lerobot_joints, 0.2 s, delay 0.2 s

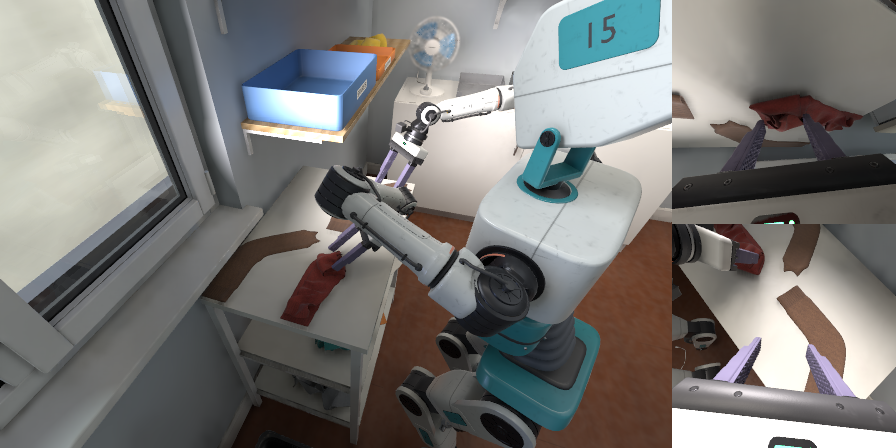R joints 113 49 -115 101 -63 53 -27, 515 -143 902, 18 46 -87, 93 -37 0, 79. L joints 107 6 -124 106 -105 94 -29, 476 152 824, 45 56 -70, -78 62 0, 66. Torso joints 270. Base. Camera 6 631 1545, 52 -54 -66, -73 -68 -2
{"right_j1.pos": 113.5, "right_j2.pos": 49.3, "right_j3.pos": -115.4, "right_j4.pos": 100.8, "right_j5.pos": -63.3, "right_j6.pos": 53.2, "right_j7.pos": -26.5, "right_grip.pos": 62, "left_j1.pos": 107.3, "left_j2.pos": 5.8, "left_j3.pos": -124.4, "left_j4.pos": 106.1, "left_j5.pos": -105.5, "left_j6.pos": 93.6, "left_j7.pos": -29.0, "left_grip.pos": 52, "t1.pos": 269.8, "forward.pos": 0.0, "left.pos": 0.0, "turn_left.pos": 0.0}

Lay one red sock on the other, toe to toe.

{"right_j1.pos": 113.5, "right_j2.pos": 49.3, "right_j3.pos": -115.4, "right_j4.pos": 100.8, "right_j5.pos": -63.3, "right_j6.pos": 53.2, "right_j7.pos": -26.5, "right_grip.pos": 62, "left_j1.pos": 105.8, "left_j2.pos": 5.0, "left_j3.pos": -125.2, "left_j4.pos": 105.4, "left_j5.pos": -106.4, "left_j6.pos": 93.1, "left_j7.pos": -28.1, "left_grip.pos": 52, "t1.pos": 269.8, "forward.pos": 0.0, "left.pos": 0.0, "turn_left.pos": 0.0}
